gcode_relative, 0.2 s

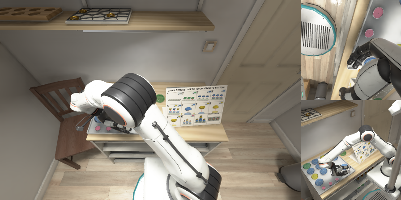R 338 292 165, -27 -91 -32, 36 22 -91, 71, tips 21 20 177, 33 112 178, 9 111 178, -14 57 93, -31 56 84. Base. Head 0 50. Camera 17 159 828, 64 0 -77, 0 -100 0

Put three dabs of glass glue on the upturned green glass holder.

G91 G1 X-2.2 Y-7.6 Z-4.2 A-0.9 B3.0 C7.1 S65.6
M100 (thumb) 0.0 2.2 0.0
M100 (index) 0.0 0.2 0.1
